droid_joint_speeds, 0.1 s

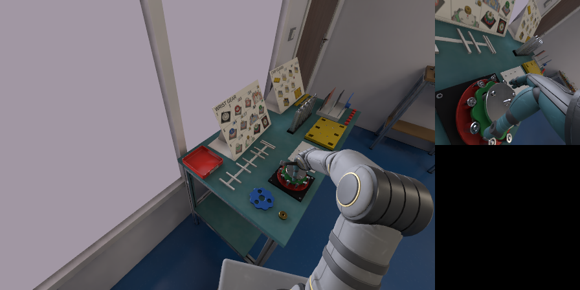R joints 17 28 13 104 -44 15 43, 567 -67 872, -1 -5 -100, 98 -21 0, 81, tips 13 -14 102, 19 97 101, 4 98 104. Torso joints 505. Base. Camera 21 175 1483, 72 15 -68, 20 -98 0

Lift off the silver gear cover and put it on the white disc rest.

[0.00, 0.00, 0.00, 0.00, 0.00, 0.00, 0.00, 0.04, 0.000, 0.000, 0.000, 0.000, -0.020, 0.000, 0.000, -0.030, 0.000, 0.000, 0.000, 0.000, 0.00]
